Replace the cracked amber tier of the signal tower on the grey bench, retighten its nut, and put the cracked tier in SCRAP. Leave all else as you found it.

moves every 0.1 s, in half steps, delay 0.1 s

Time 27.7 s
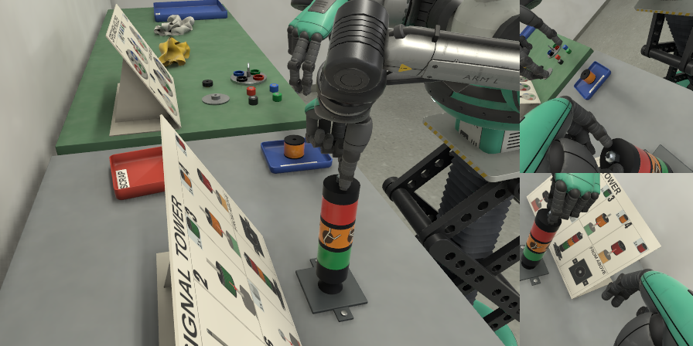C532 R525568425499600500433500426075t515502625i524592626m506592625r490540566l479539559e532547524 L528581367499600500479500402011t516471624i515434625m506457574r490460566l479461559e603541332

L502502501499606497500e421480539
L501500503499598497500
L499500502498584499500e453472536
L500500500498552499500
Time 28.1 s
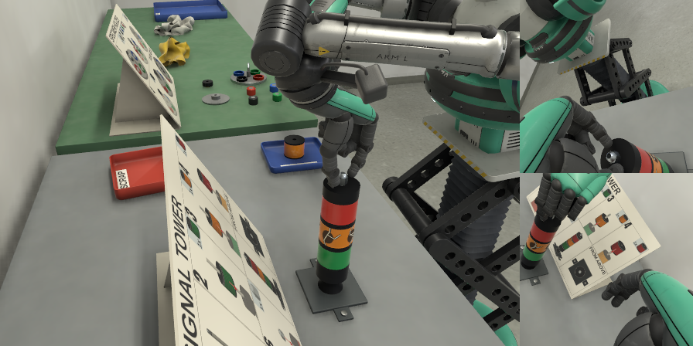C532 R525567425499600500433500426075t515502625i524592626m506592625r490540566l479539559e532547524 L528581367499600501418500443011t516471624i515434625m507456574r490460566l478461560e587536340

hold
hold
L501500498498500499500
hold
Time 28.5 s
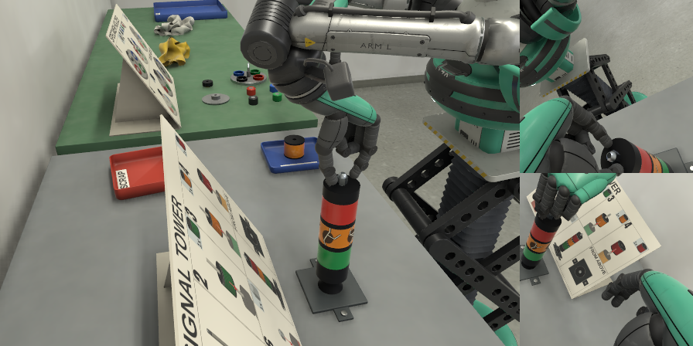C532 R525568425499600500433500426075t515502625i524592626m506592625r490540566l479539559e532547524 L528581367500600500410500456011t516471624i515434625m507456574r490460566l478461560e584533342

Lt499497500i500504500
hold
Lt499497500
L500500500500498500500t500497500i500504500
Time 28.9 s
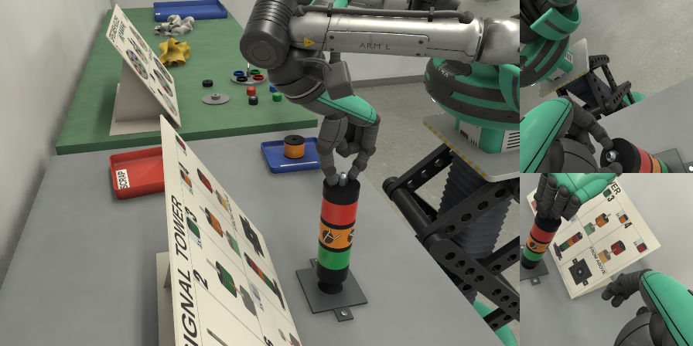C532 R525568425499600500433500426075t515502625i524592626m506592625r490540566l479539559e532547524 L528581367500600500410500457007t515468624i515438625m507456574r490460566l478461560e584533343

Lt500497500i500504500
L502500501500498500500i500504500
L502498501500492500500t500502500i500504500
L500498500500482500500t500499500i500501500e508496497
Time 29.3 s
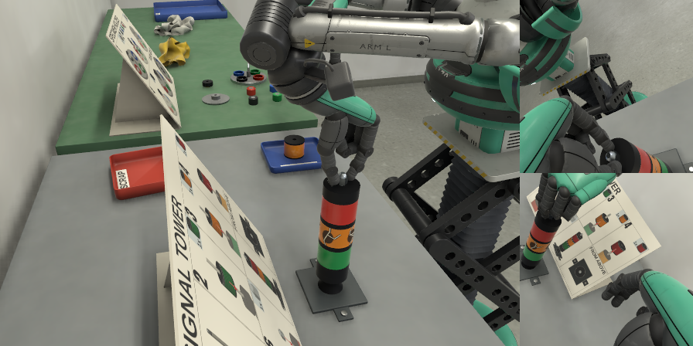C532 R525568425500600500433500426075t515502625i524592626m506592625r490540566l479539559e532547524 L528581367500600500411500455004t515467624i516441625m507456574r490460566l478461560e584533342

L500500500502462501500t501494498i501505498m500500499r500500499l501500499
L500498500502436501500t501489497i501509496m500500497r500500497l501500497
L500498500500412500500t502489497i502510496e554514467
L500498500500396500500m500500497r500500497
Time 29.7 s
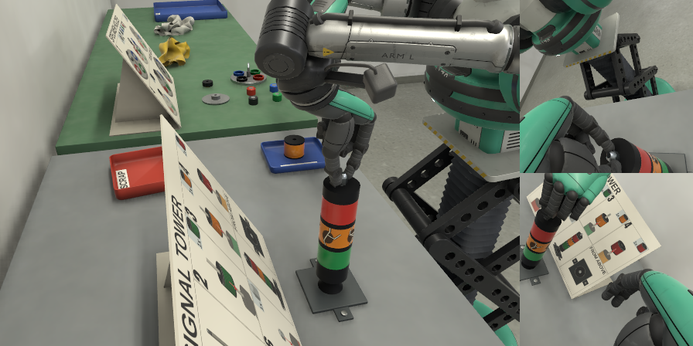C532 R525568425500600500433500426075t515502625i524592626m506592625r490540566l479539559e532547524 L528581367500600500434500425002t515466624i516442625m507456572r490460564l479461558e588534340

L503498499502390501500m500500497r500500497l501499497
L503498499501388503500i501510497m500500497
L503498499501386503500m500500497r500500497
L503498499502386501500m500500497r500499497l500500498
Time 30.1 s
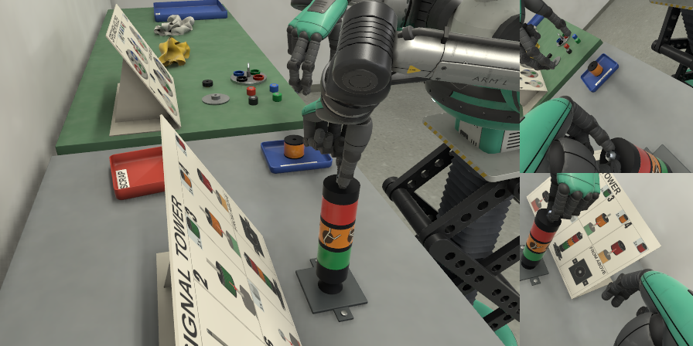C532 R525568425500600500433500426075t515502625i524592626m506592625r490540566l479539559e532547524 L528581367501600499511499401002t514466624i516442625m507456569r490460561l479460555e605541332

L502498501502386501500
L502498501499388502500i502511496m500500497r500499497l500500498
L502498501499388502500
L502498501499390502500m500500497r500499498l500499498
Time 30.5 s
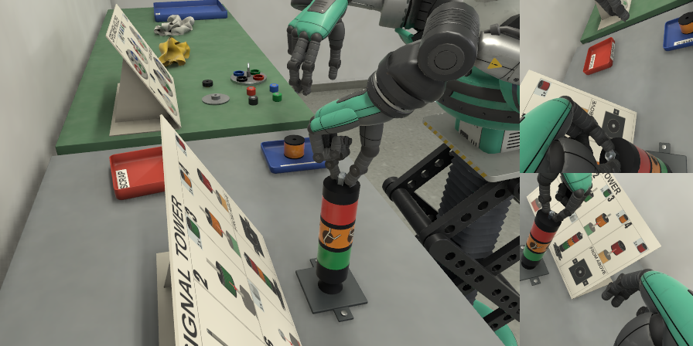C532 R525568425500600500433500426075t515502625i524592626m506592625r490540566l479539559e532547524 L528581367501600500588499452002t514465624i516442625m507456565r490459557l479460552e624554328

L502500501499390502500
L502500501499388502500
L502498501498388499500m500499499r500499499l500499499
L500498500498386499500e432428509
